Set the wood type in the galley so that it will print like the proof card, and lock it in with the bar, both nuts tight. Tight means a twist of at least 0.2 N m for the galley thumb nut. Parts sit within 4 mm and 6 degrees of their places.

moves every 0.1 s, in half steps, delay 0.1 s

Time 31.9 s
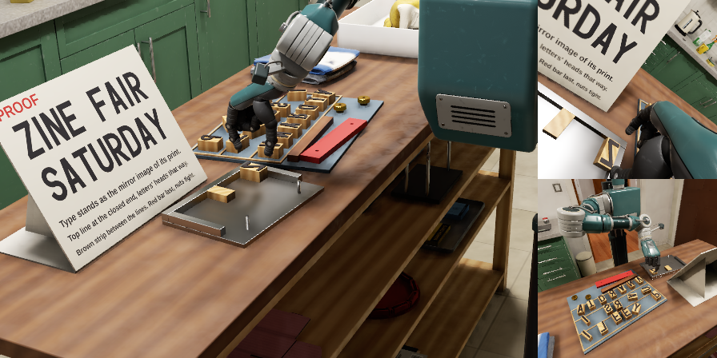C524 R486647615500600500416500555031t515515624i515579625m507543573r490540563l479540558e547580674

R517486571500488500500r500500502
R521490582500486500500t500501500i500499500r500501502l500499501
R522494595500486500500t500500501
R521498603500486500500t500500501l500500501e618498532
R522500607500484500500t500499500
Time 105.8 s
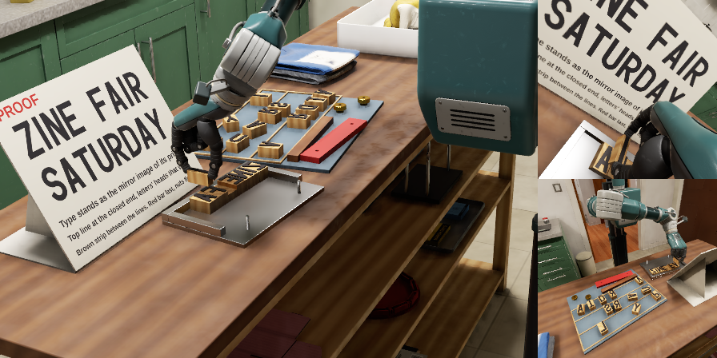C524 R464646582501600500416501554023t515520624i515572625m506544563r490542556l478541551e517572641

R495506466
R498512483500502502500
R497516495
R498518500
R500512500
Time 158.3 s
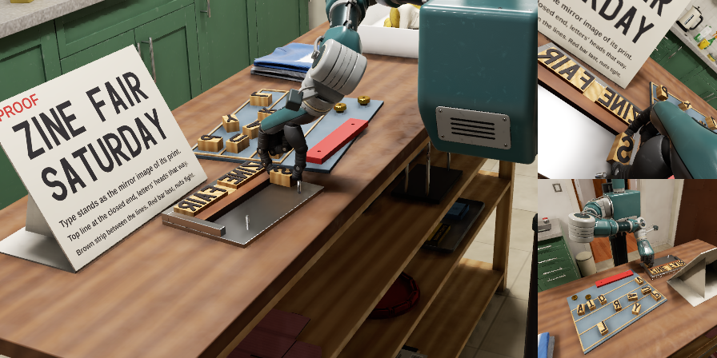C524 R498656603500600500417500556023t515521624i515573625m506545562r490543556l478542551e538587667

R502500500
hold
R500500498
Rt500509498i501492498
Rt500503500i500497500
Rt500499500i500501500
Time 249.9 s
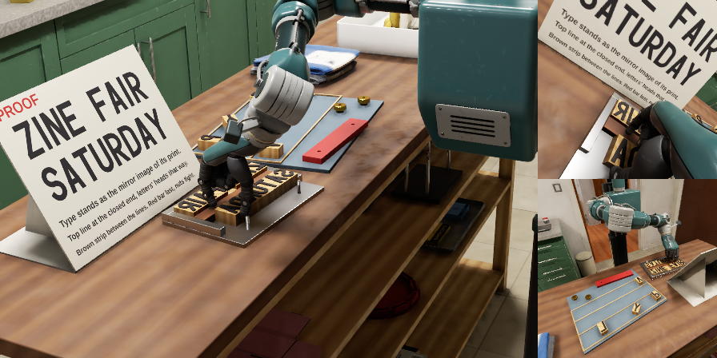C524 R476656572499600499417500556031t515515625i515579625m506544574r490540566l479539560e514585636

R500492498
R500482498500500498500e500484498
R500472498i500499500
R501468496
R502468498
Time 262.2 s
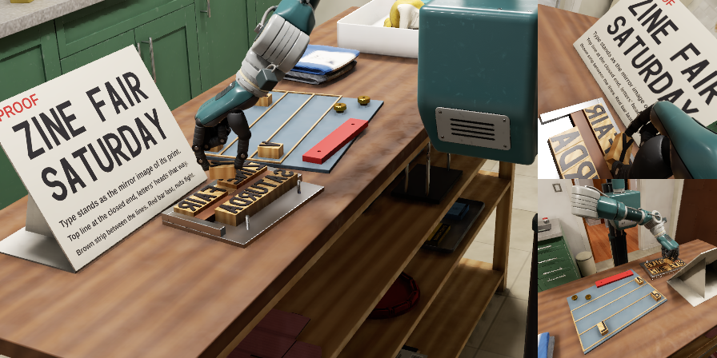C524 R473645587500600500401500510023t515522624i515574625m507545563r490542556l478542551e530567656

R501500439500540500500
R501500437500540500500
R503504439500538500500
R502506443502536500500
R501506449502532500500e458526438
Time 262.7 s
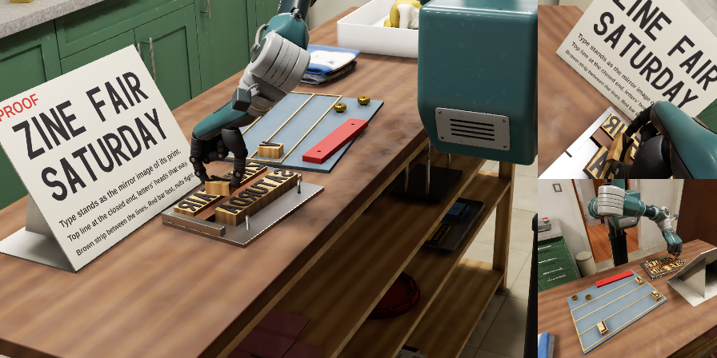C524 R474646573500600500409500543023t515522624i515574625m507545563r490542556l478542551e517569638

R499504457500526500500e467540454
R501504469500518500500e477542473
R500508480500512500500e487538483
R500512490t502510498r499501499e493534492
R499518496e496536499
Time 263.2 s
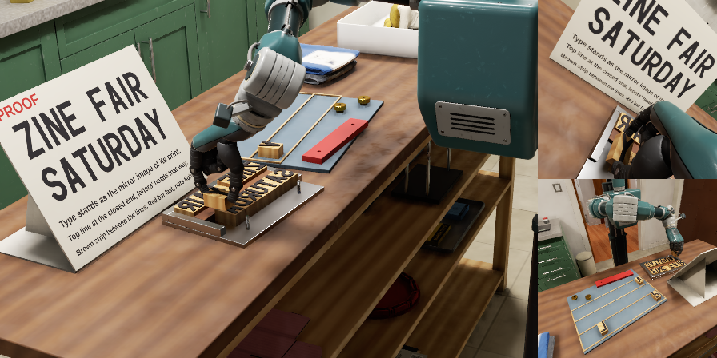C524 R473648566500600500417500556023t515522624i515573625m507545563r490542556l478542551e511579630

R500516498e498532502
R500514498e499530504
R503510497
hold
R502500498
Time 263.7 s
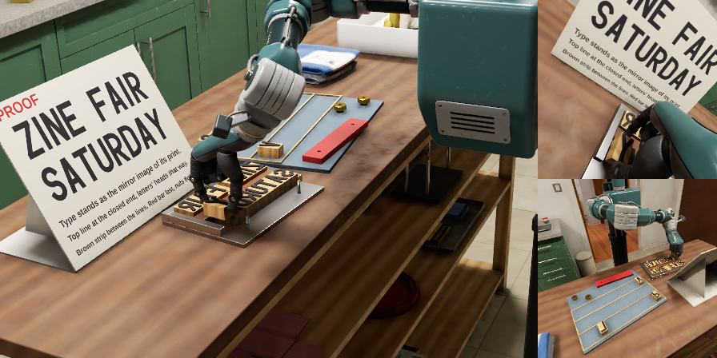C524 R473651565500600500417500556023t516521624i515573625m507545563r490543556l478542551e511584630

hold
hold
Rt500511498
hold
R500500500
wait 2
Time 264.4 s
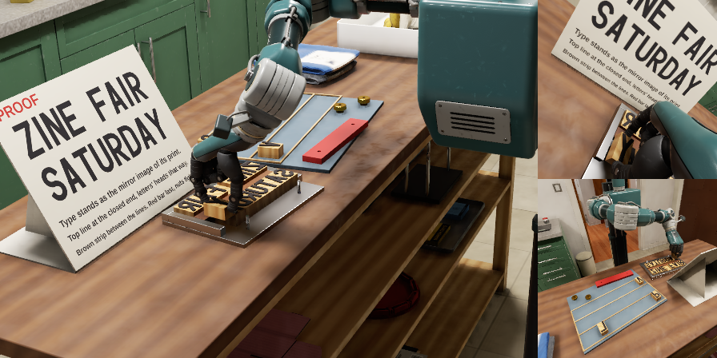C524 R473651566500600500417500556023t516521624i515573625m507545563r490543556l478542551e511584631

hold
R502504498e500510500
R504506499502498500500e501520504
R504508499e500526502
R502506498e502526502
R502504498e502524502
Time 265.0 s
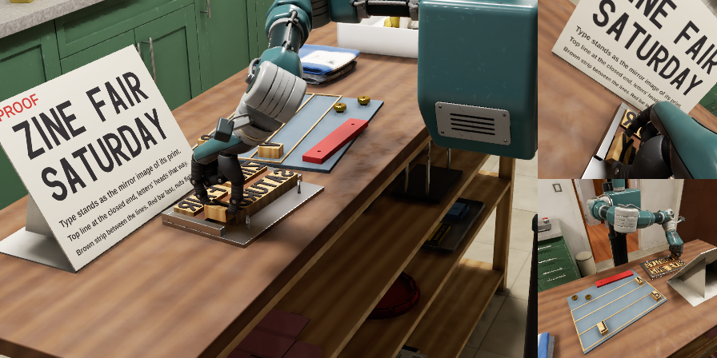C524 R473652566500600500416499555023t516521624i515573625m507545563r490543556l478542551e511588631

R502504498e503526505
Re503524505
R502500500e503524503
hold
R504500501e503520503
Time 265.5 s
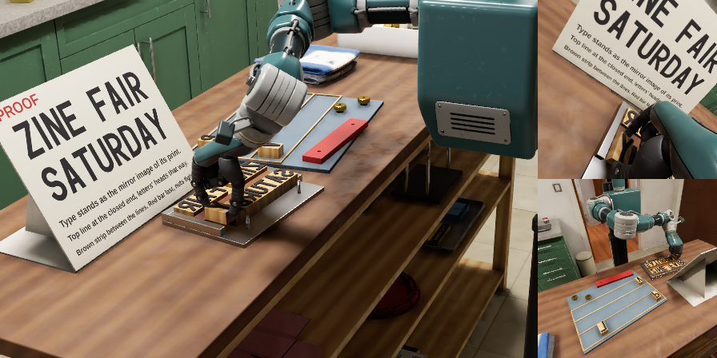C524 R473653566500600500416499555023t516521624i515573625m507545563r490543556l478542551e512594632

R502500500
R502500500
hold
hold
R500502498e502512500
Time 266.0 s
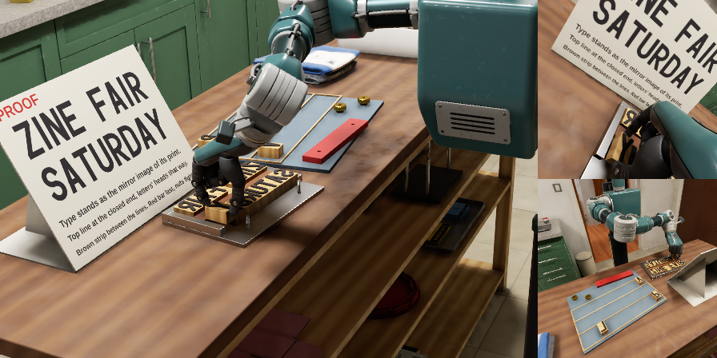C524 R474653566500600500416499555023t516521624i515573625m507545563r490543556l478542551e512596633

R500504498e502522500
R502508498e504528501
R502510498
R502508498e504518499
R500510498t499510498i501488497
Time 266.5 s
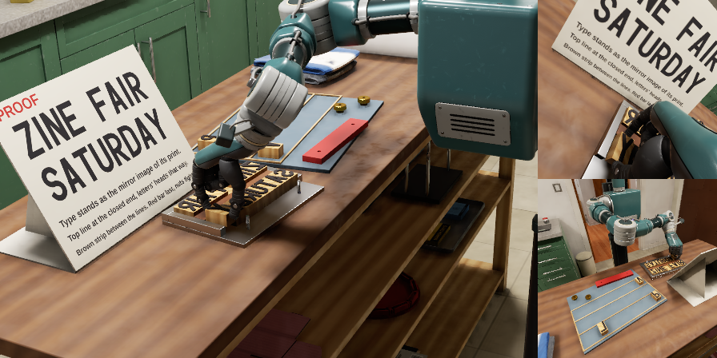C524 R474655566500600500416499555023t516521624i515573625m507545563r490543556l478542551e513601633

R500506498
R500504498t500508499i501491498
Rt500503500i500498500
Rt501500500i500501501
R502500498t501500500i500502501
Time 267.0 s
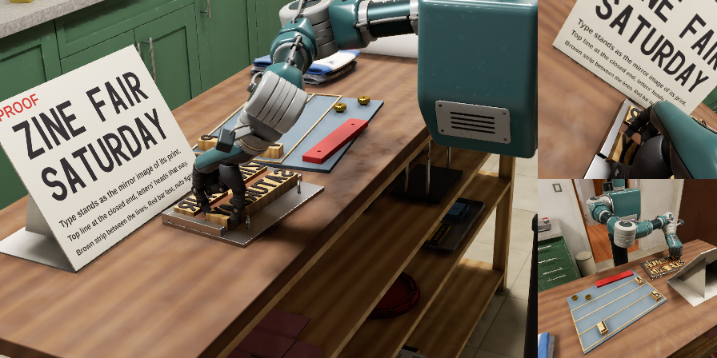C524 R473656566500600500416499555024t515520625i515573625m507545563r490543556l478542551e513602632

Rt500499500i500502500
Rt500498500i500503500
Rt500497500i500504500
Ri500504500
Ri500504500
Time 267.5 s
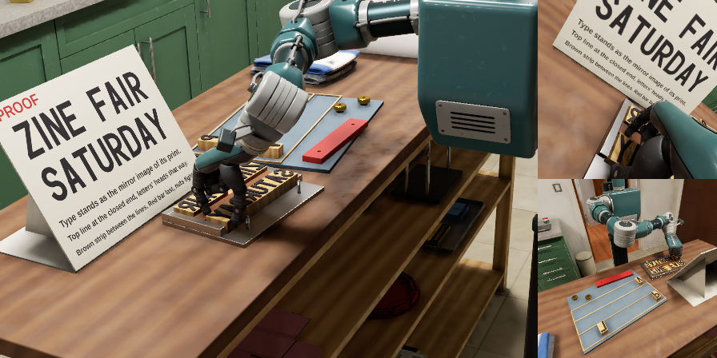C524 R474656566499600500416499555029t516517625i515576626m507545563r490543556l478542551e513602633

hold
hold
R498500502
R495500505i501502500
R495500505
Ri500501500
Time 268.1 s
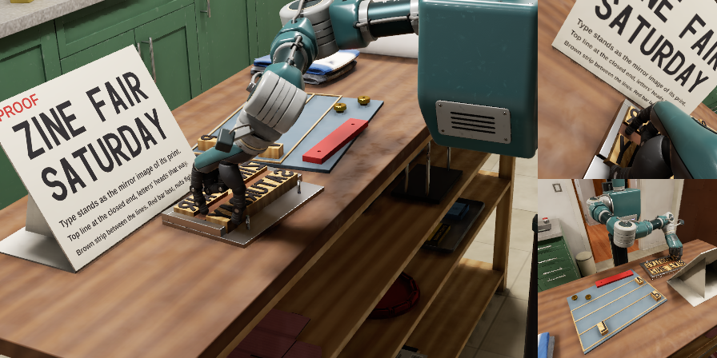C524 R473656567499600500416499555031t516516625i516579626m507545563r490543556l478542551e513602633

hold
hold
R500498498
R500486498i500499500e498486500
R500470498e498472500
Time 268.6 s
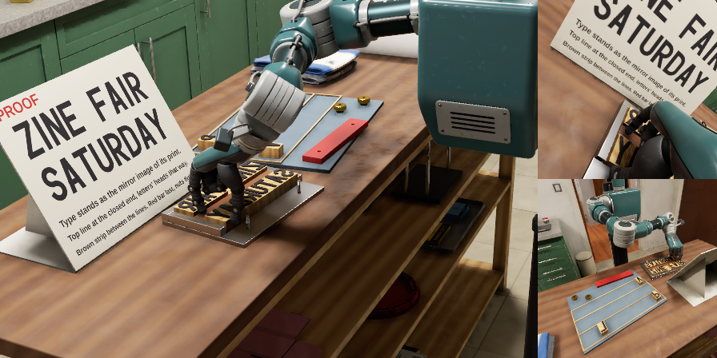C524 R473656567500600500416499555031t516516625i516579625m507545563r490543556l478542551e513601633

R502454498e500460500
R502448498i500499500m500499503r500498502l500499502e500454500
R502452498m500499507r500499504l501498503e500456500
R502462498m500498507r501497505l501498506e500460500
R502462498m500500506r500499506e500462500
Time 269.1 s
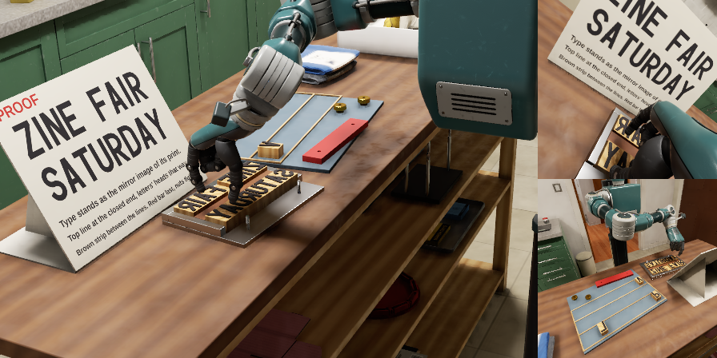C524 R473644567499600500416499555030t516516625i516578625m507544568r490541559l478540554e513590633

R500464498m500500504e500464500
R500464498t499500500r500501503l500500502e500466500
R500468498m500500502r500500502l500500502e500468498
R502464498r500500502e500462498
R502458498e500458500
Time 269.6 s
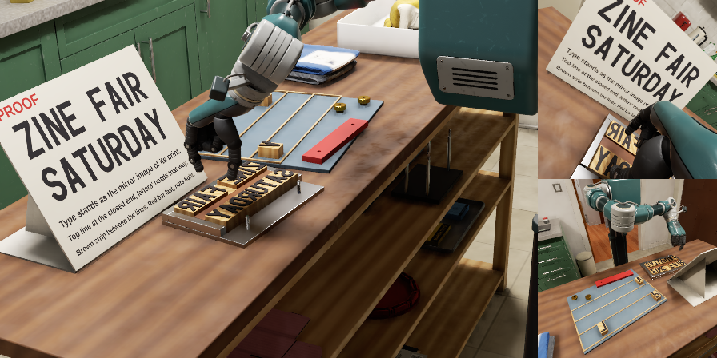C524 R473636567500600500416499555030t515516625i516578625m507543574r490540565l478539559e513581633

R502460498r500500501e500462500
R500470498e500468500
R500484498e502478500
hold
hold
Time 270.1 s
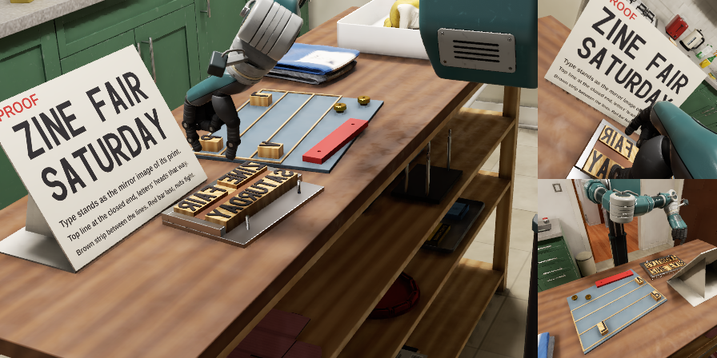C524 R472628567500600500416499555030t515516625i516578625m507543574r490540566l478539559e513574633

hold
hold
hold
R502500509
R504502521498500500500
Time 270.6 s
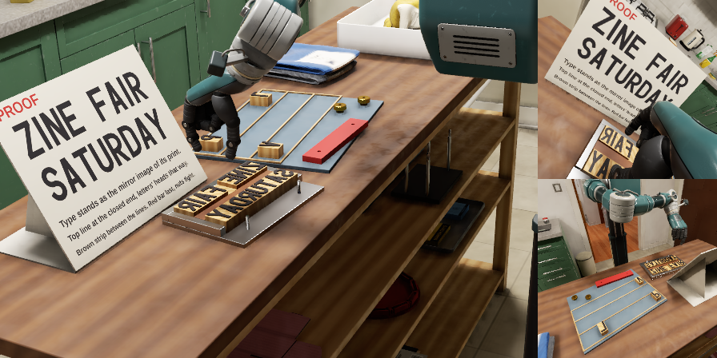C524 R473629567500600500416499555030t515516625i516578625m507543574r490540566l478539559e513574634

R504508540
R507512555
R511514570500498500500
R515514581e544492573
R520518586500498500500
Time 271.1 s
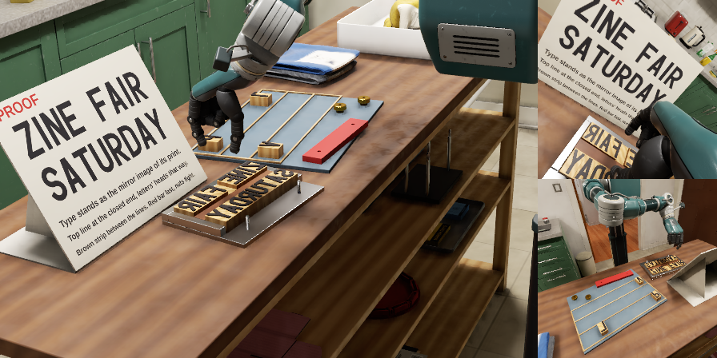C524 R474632582500600499416500554030t515516625i516578625m507543574r490540566l478539559e521575647

R522520587500498500500
R528522588
R532524587502498498500e571496571
R537522584502498500500
R540522578500498500500
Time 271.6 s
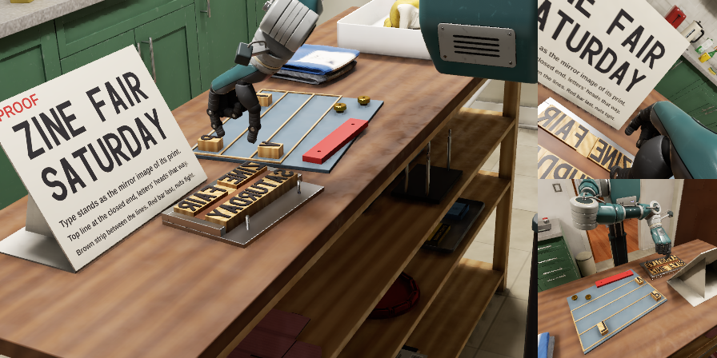C524 R481637604500600500415500553030t515516625i516578625m507543574r490540566l478539559e537574665

R547522578500498500500e581494559
R550520579
R553520577500498500500
R556522573500498500500
R559522566e596492537
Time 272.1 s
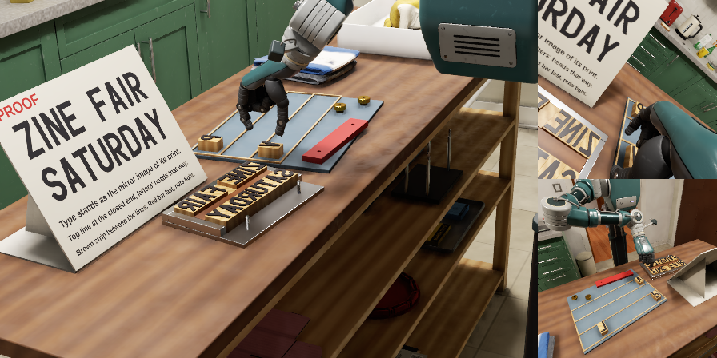C524 R494643625500600499414500551030t515516625i516578625m507543574r490540566l478539559e560573679

R563518561502498500500
R567516560
R573516559500498500500
R576516557e616484513
R574512553500498500500
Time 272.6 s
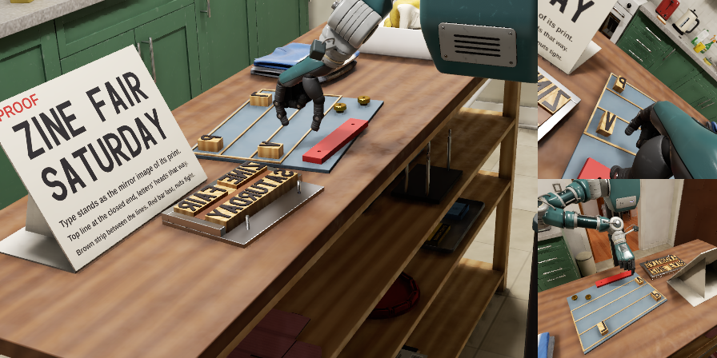C524 R511647640499600500413500550030t515516625i516578625m507543574r490540566l478539559e586571685

R567510541
R557508531500498498500
R542506521
R531504517
R517510508
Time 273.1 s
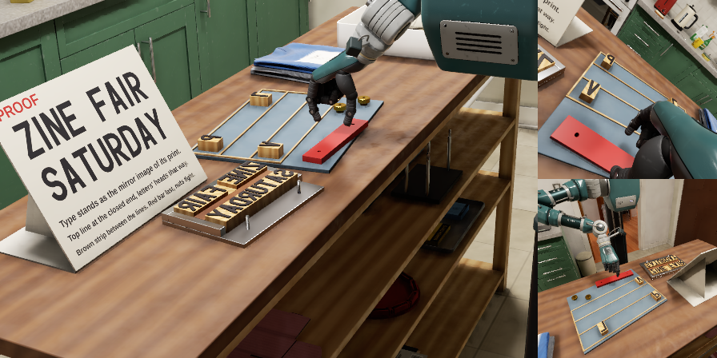C524 R524649649500600500413500549030t515516625i516578625m507543574r490540566l478539559e605568684

R506518501
R498522498
R499518496
R499508496
hold
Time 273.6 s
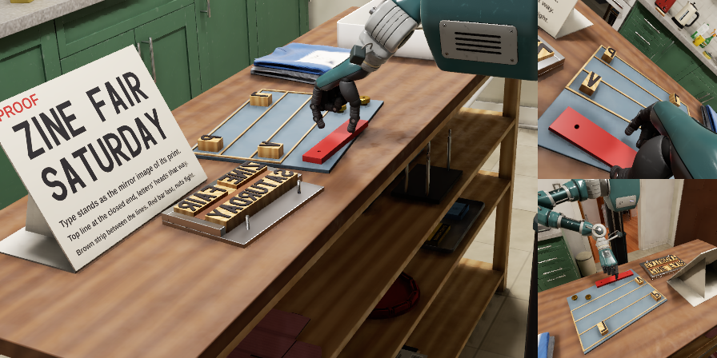C524 R524653649500600500413500549030t515516625i516578625m507543574r490540566l478539559e604569684

hold
R503504497
R502510498
R502516498502500500500
R500520498
R501518496
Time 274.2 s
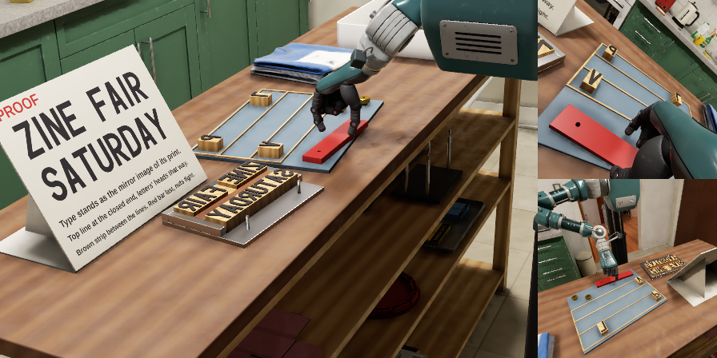C524 R524656649500600500413500549030t515516625i516578625m507543574r490540566l478539559e603571684

R501516494
R501510496
R502506498
R502502498
hold
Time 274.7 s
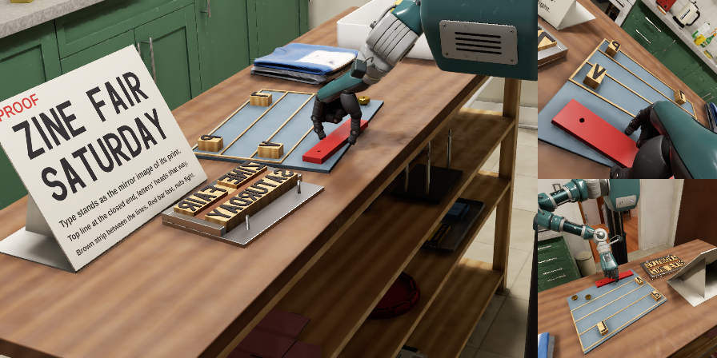C524 R525659649500600500413500549030t515516625i516578625m507543574r490540566l478539559e603572684

hold
Rt500503500i499497500
Rt500505500i499495500
Rt500505500i500495500
Rt500505500i500494500
Rt500504500i500499500
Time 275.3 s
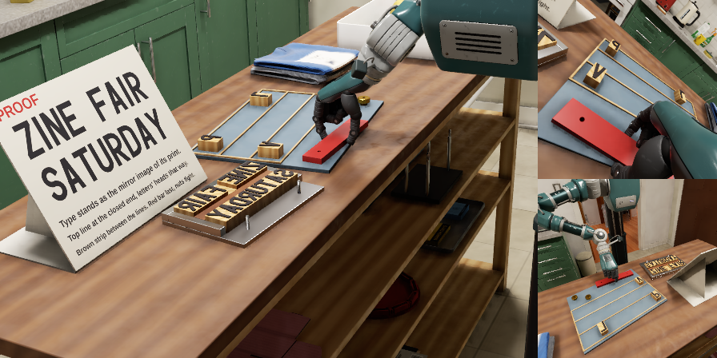C524 R525659649500600500413500549023t515521625i515574626m507543574r490540566l478539559e603572684

Rt500500499i500498500
Rt501510498i502488498m500500499r500500499l500500499
R500500498t502520495i503477494m500500497r500500497l500500497
Rt503528491i504471490l501500497
Rm500500497r500500497
Rt503528491i504472490m500500497r500500497l501501498
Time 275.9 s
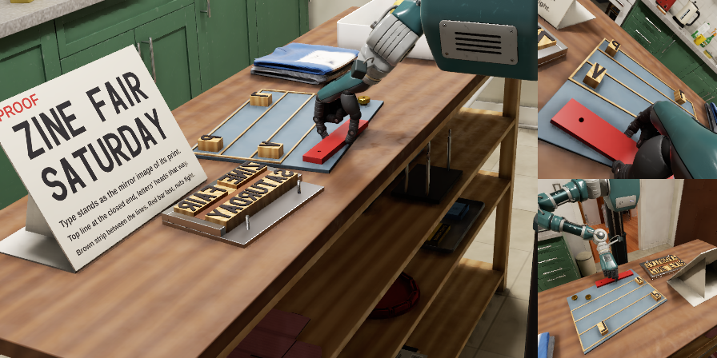C524 R525659649500600500413500549019t515523624i515571625m507544571r490540563l479539556e603572684

Rm500500497l500501498
Rt502528491m500500497r500500497l500500498
Rm500500497l500500498
Rm500500497r500501497l500501498
hold
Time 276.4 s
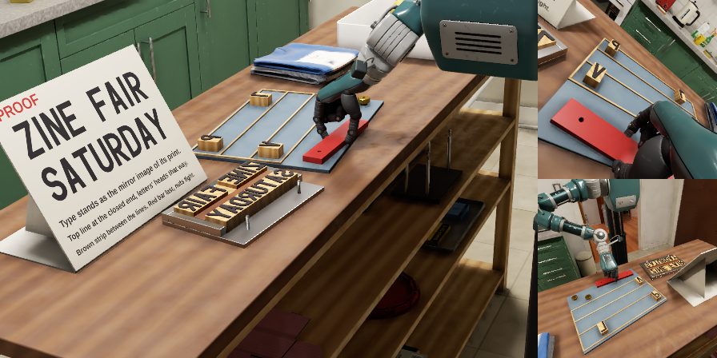C524 R525659649500600500413500549019t515523624i516571625m507544566r490540559l479540553e603572684

R499498496m500500497r500501498l500501498
hold
hold
R501500496t503528491m500501499r500501499
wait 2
R501496496
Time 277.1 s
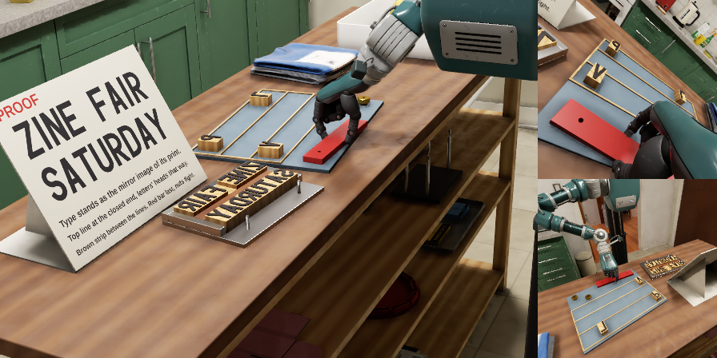C524 R524659649500600500413500549020t515523624i516571625m507545562r490542556l478542551e602572684

R501492496498500500500
R500486498
R500482500
R500478500
R500472498
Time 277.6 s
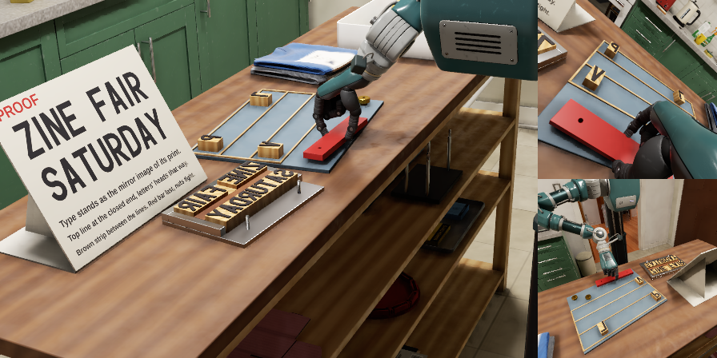C524 R524656649500600499413500549020t515523624i516571625m507545562r490542556l478542551e604571684

R501466496
R501464496
R496468491e502484502
R489476485
R478482477
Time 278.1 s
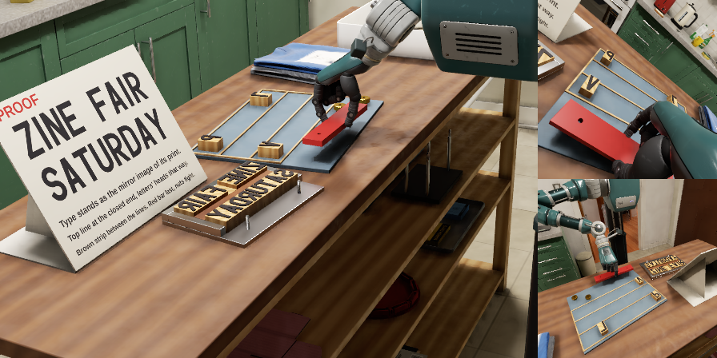C524 R524649648500600500413500549020t515523624i516571625m507545562r490542556l478542551e604568684

R472486469500502500500
R466488458
R462488451500504500500
R459492444
R457496442
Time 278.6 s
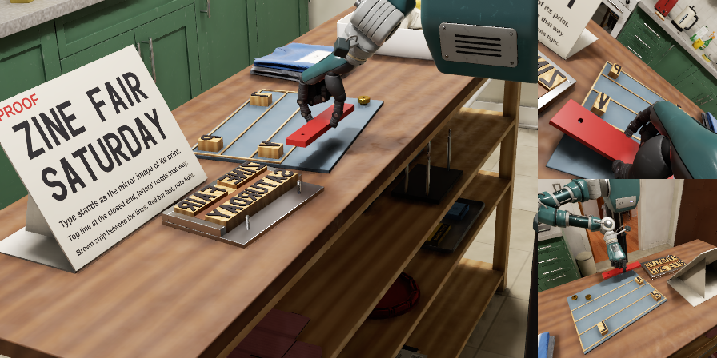C524 R515647638500600499414500551020t515523624i516571625m507545562r490542556l478542551e588571685

R461500436502502500500e408520488
R463498435
R465498433500504500500
R467500434e418522474
R469498434500502500500t504528491r499501499
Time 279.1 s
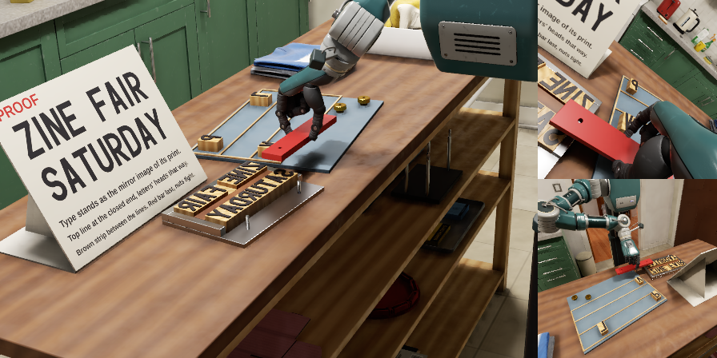C524 R505647622500600499415500553020t515523624i516571625m507545562r490542556l478542551e565577680

R469498436500502500500
R474498433e426522462
R476498429500502500500
R479496426502502500500
R479496426500504500500e434522447
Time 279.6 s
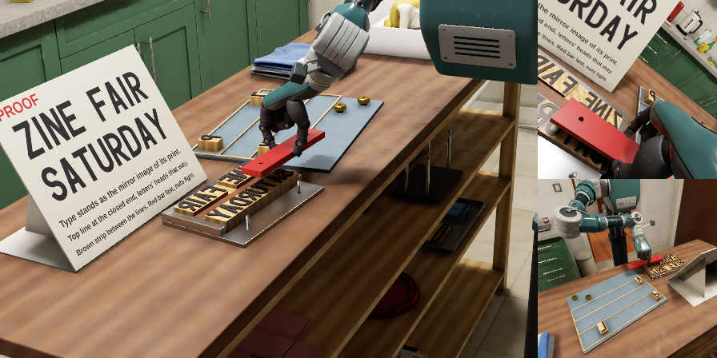C524 R499647606500600500416500554020t516523624i516571625m507545562r490543556l478542551e546583669

R483496427
R487496428500502502500
R493500427500502500500
R495504427500502500500e450524440
R496506436500502500500
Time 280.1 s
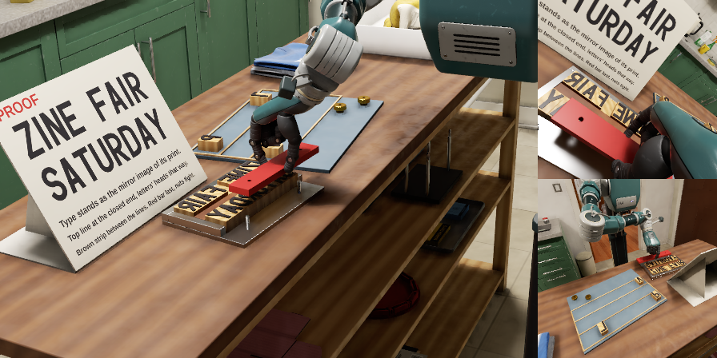C524 R496647588500600499417501556020t516523624i516571625m507545562r490543556l478542551e532590655

R495506446
R498506463500502500500
R500506473
R499506485
R499506494
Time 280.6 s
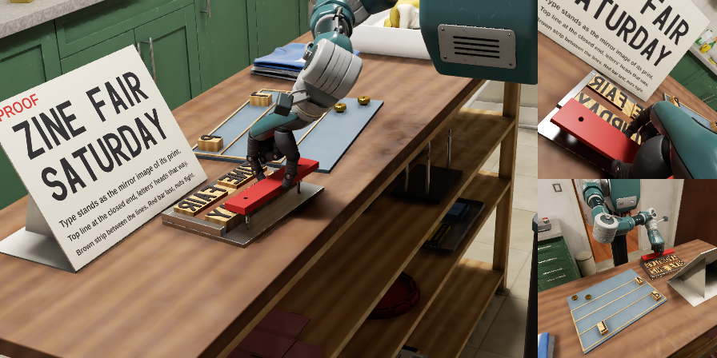C524 R495649579500600499418501557020t516523624i516571625m507545562r490543556l478542551e527594646

R500508498
R502508498
hold
hold
R500498498
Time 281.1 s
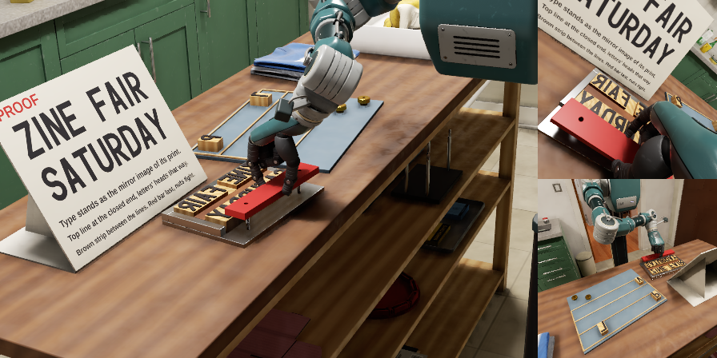C524 R495651579500600499418501557020t516523624i516571625m507545562r490543556l478542551e527594646

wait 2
R500500498502498500500
R500504498
R500506498502496500500
R500504498
R500502498502498500500
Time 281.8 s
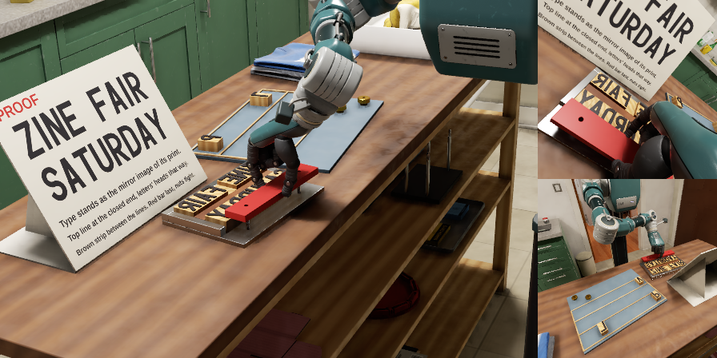C524 R495652579500600500417500555020t516523624i516571625m507545562r490543556l478542551e528594646

R500502498
hold
R502500498
hold
hold
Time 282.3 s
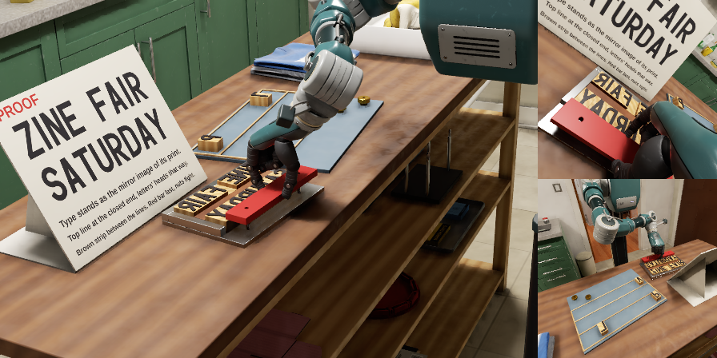C524 R495653580500600501417499555020t516523624i516571625m507545562r490543556l478542551e528595646

hold
R501500496500500498500
R499502496e497494497
R501502496
R500502498
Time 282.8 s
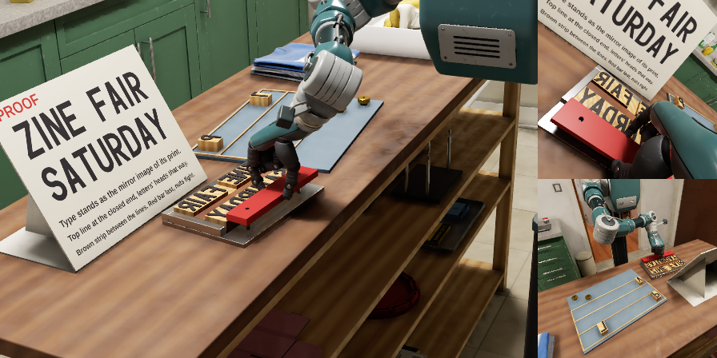C524 R495653579501600501417500555020t516523624i516571625m507545562r490543556l478542551e527594646

R502504498
R500504498
hold
hold
R502504498500500498500
hold
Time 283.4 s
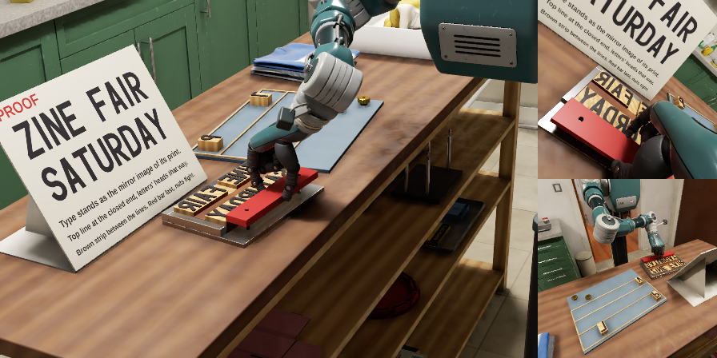C524 R495654579500600501416500555020t517522624i516570625m507545562r490543556l478542551e527594646

hold
R500504498
hold
R500504500
hold
hold
hold
R500504498
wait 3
R502504500
hold
R502506500
hold
Rt501529491i502474492
R502506500500500498500
hold
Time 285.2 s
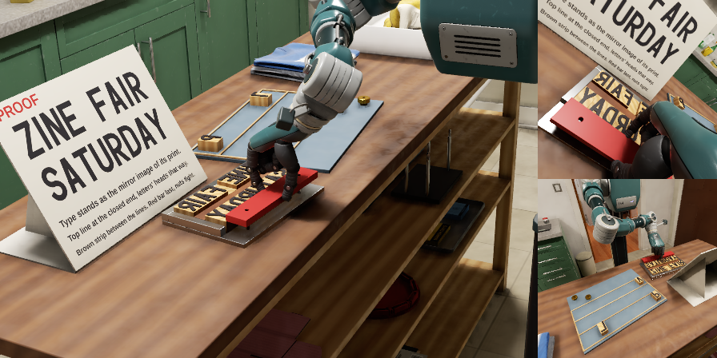C524 R495654579500600501416500555020t516522624i515570625m507545562r490543556l478542551e527594646

hold
R502504500
hold
R502502500
R502500498
hold
R502502500t501522494i503479494
Rt500508499i501493499
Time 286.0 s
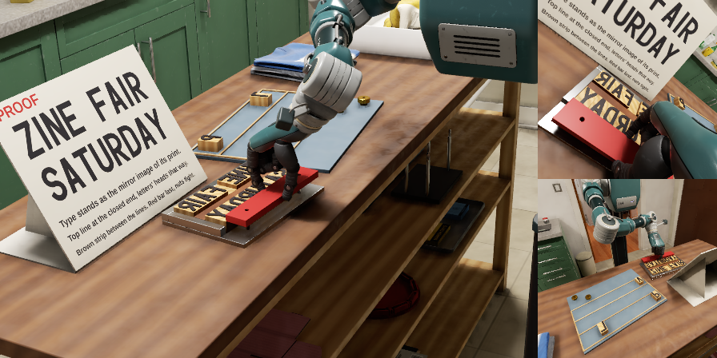C524 R495654579501600501416500555020t516522624i514570625m507545562r490543556l478542551e527594646

Rt500499500i500501500
Rt500499500
Rt500499500i500502500
Rt500499500i500503500
Rt500494499i500507500m500500502r500499501l500499501
